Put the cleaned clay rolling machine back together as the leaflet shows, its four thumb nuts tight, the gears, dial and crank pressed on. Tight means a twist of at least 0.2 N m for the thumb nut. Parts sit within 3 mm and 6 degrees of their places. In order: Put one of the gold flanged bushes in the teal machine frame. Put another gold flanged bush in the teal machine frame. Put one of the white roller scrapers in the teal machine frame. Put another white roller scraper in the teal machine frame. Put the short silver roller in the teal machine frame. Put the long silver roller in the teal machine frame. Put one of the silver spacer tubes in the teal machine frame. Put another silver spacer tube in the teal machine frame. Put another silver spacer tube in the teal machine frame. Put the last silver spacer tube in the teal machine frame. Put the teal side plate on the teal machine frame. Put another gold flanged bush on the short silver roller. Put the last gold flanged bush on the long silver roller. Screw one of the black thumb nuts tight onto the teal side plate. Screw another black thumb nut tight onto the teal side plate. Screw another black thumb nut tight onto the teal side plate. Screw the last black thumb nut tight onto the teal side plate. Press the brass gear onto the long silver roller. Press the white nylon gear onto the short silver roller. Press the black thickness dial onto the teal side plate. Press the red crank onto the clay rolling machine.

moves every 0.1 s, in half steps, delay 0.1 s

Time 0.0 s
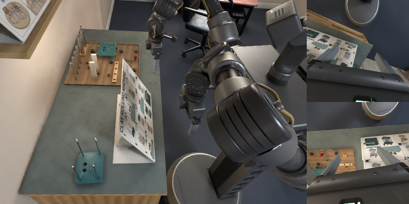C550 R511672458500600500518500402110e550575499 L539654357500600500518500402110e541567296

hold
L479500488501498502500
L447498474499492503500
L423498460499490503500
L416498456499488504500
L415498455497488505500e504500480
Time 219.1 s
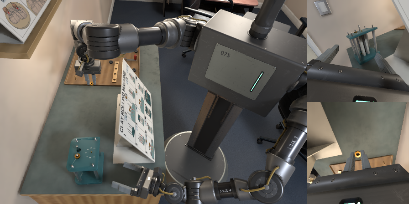C550 R436690431499600500400499494018e469595386 L479699324405500530526550583110e602670305

R510468408498498499500e559468456
R509470406
R506474407500498500500
R504476406500498500500
R505484404
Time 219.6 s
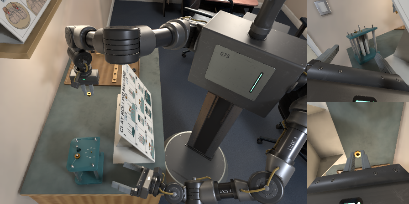C550 R438682406499600500400499493018e484588373 L479699324405500531526550583110e603670305

R503488403
R501490402
R499490403e529492484
R500492400
R500492402
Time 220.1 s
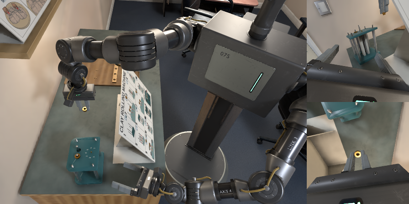C550 R439679381500600500400500492018e494587367 L479699324405500530526550583110e603670305

R499494403
R499494403
R500494402
R500494406
R501500419
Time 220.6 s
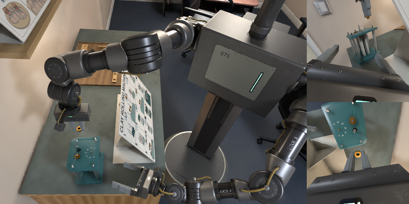C550 R439677356500600500400500492018e497588365 L479699324405500530526550583110e603670305

R501506439
R499514467
R500516489
R500512500
hold
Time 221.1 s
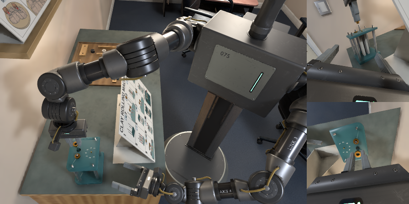C550 R439679343500600500400500492018e495591365 L479699324405500530526550583110e603670305

hold
hold
R501500503
hold
R499502502
R499504502
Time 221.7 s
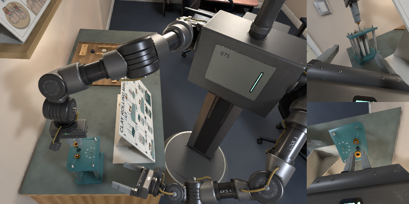C550 R439680343500600500400500492018e495591365 L479699324405500530526550583110e603670305

R499506502
R500508500
R500508500
R502510501
R502514501
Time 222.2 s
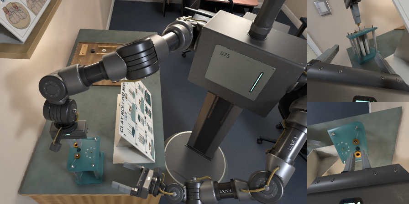C550 R439681343500600500400500492018e495592364 L479699324405500530526550583110e603670305

R500518500
R500520500
R500518500
R500516500
R500514500
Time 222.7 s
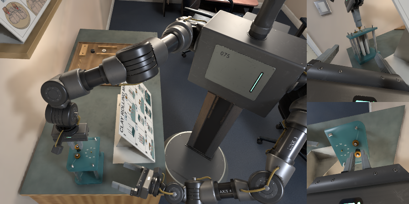C550 R439686343500600500400500492018e494595364 L479699324405500530526550583110e603670305

R502512501
R502508501
R500506500
R500506500
R500506500e497498503
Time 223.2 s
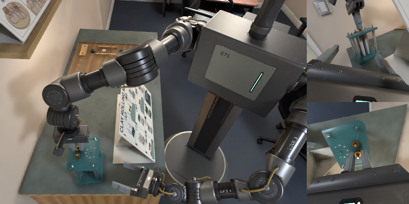C550 R439689343500600500400500492018e494597363 L479699324405500530526550583110e603670305

R500506500
R499504502
R500504500
hold
R500502500
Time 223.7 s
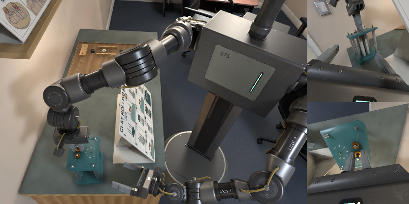C550 R439690343500600500400500492018e494597364 L479699324405500531526550583110e603670305

hold
hold
R500502500500500500515
R500502500500500500511
hold
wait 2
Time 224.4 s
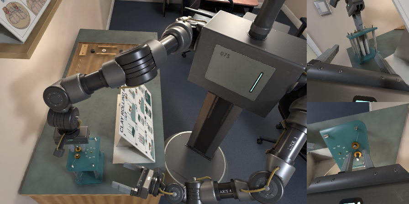C550 R439690343500600500400500492029e494598364 L479699324405500530526550583110e603670305

hold
R502490501
R500480500
R500462500
R502450505500500500504
R502448529500506500500
